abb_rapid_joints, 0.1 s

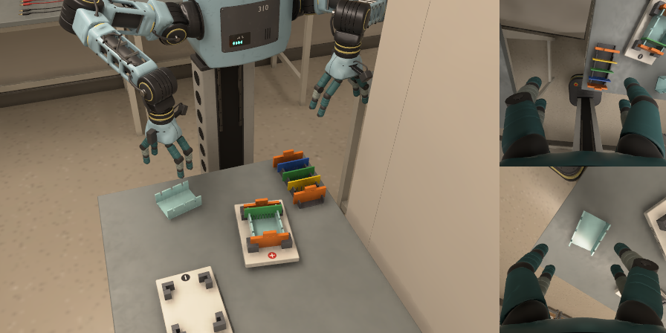R joints -23 116 14 108 110 -74 -10, 427 -388 149, -1 0 -100, 83 56 -1, 94, tips 19 -57 133, 19 53 133, -19 53 133, -19 -53 133. L joints 104 10 -82 61 -83 105 -37, 538 38 272, 0 0 -100, 0 -100 0, 112, tips 19 66 131, 19 -66 131, -19 -66 131, -19 66 131. Torso joints 655. Base. Camera 1342 -611 921, -68 34 -65, 44 90 0
T_ROB_R: MoveAbsJ [-22.9,116.2,14.5,108.1,110.2,-73.6,-10.5], vmax, fine, tool0;
T_ROB_R: g_MoveTo 93.6;
T_ROB_R: Set_thumb [18.6,-57.0,132.5];
T_ROB_R: Set_index [18.6,52.8,133.2];
T_ROB_R: Set_middle [-18.6,52.8,133.2];
T_ROB_R: Set_ring [-18.6,-52.8,133.2];
T_ROB_L: MoveAbsJ [103.5,9.7,-82.2,60.7,-83.1,105.2,-37.2], vmax, fine, tool0;
T_ROB_L: g_MoveTo 111.7;
T_ROB_L: Set_thumb [18.6,66.1,131.0];
T_ROB_L: Set_index [18.6,-66.1,131.0];
T_ROB_L: Set_middle [-18.6,-66.1,131.0];
T_ROB_L: Set_ring [-18.6,66.1,131.0];
Set_torso [655.0];
Set_base [0.0,0.0,0.0];

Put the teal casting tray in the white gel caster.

T_ROB_R: MoveAbsJ [-27.4,117.5,13.9,108.2,109.5,-67.9,1.5], vmax, fine, tool0;
T_ROB_R: g_MoveTo 88.2;
T_ROB_R: Set_thumb [18.6,-55.7,132.0];
T_ROB_R: Set_index [18.6,51.4,132.9];
T_ROB_R: Set_middle [-18.6,51.4,132.9];
T_ROB_R: Set_ring [-18.6,-51.4,132.9];
